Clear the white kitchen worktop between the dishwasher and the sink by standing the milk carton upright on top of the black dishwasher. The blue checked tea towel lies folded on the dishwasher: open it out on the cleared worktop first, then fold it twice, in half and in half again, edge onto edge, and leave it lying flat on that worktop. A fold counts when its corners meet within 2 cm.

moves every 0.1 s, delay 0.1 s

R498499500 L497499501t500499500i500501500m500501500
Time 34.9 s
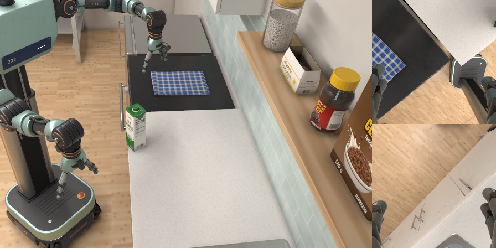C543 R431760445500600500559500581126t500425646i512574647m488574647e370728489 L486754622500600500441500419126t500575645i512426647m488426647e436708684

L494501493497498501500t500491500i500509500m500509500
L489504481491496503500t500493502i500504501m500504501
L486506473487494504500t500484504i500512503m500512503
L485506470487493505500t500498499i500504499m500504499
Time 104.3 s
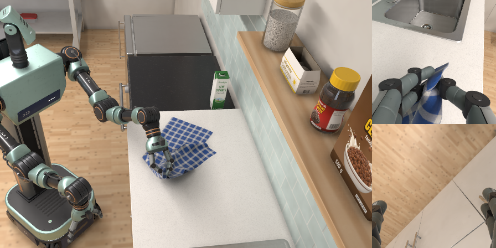C543 R431830444500600500559500581126t500425646i512574647m488574647e370797489 L504788480533561428409499458000t500505646i512493647m488493646e434788572

L483537470494501497500
L484535473494501497500
L485533476495500498500
L488527481496500498500
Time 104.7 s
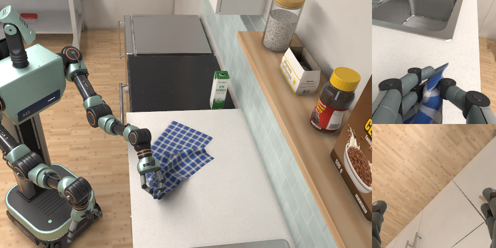C543 R431830444500600500559500581126t500425646i512574647m488574647e370797489 L497804467534553422408500460000t500505646i512493647m488493646e426795569

L490522485497500499500
L493516491
L495510494
L497505497
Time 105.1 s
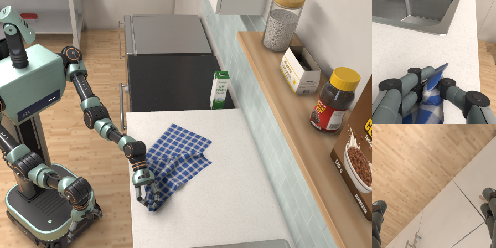C543 R431830444500600500559500581126t500425646i512574647m488574647e370797489 L494814460535550421409499460000t500505646i512493647m488493646e422796567

L498502499
L498501500
hold
hold
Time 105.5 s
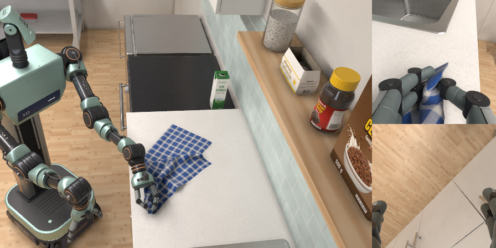C543 R431830444500600500559500581126t500425646i512574647m488574647e370797489 L493815459535550421408499460000t500505646i512493647m488493646e422796567

hold
hold
hold
L500498503
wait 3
Lt500469478i500526485m500524487
Lt500479486i500517490m500515491
Lt500501496i500499497m500498498
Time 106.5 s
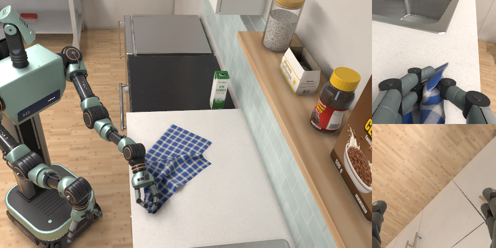C543 R431830444500600500559500581126t500425646i512574647m488574647e370797489 L494815460535550421408499460000t500505646i512493647m488493646e422796567

Lt500517499i500486499m500486500
Lt500520500i500483500m500484501
Lt500518501i500484501m500484501
Lt500508501i500493501m500493501
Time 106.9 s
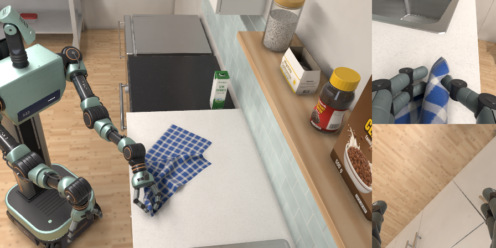C543 R431830444500600500559500581126t500425646i512574647m488574647e370797489 L494815460534550421408499460023t500521645i512481646m488481646e422796567

Lt500501500m500498500
Lt500497500i500503500m500504500
L500494500t500496500
L501488499t500495499i500505499m500504499
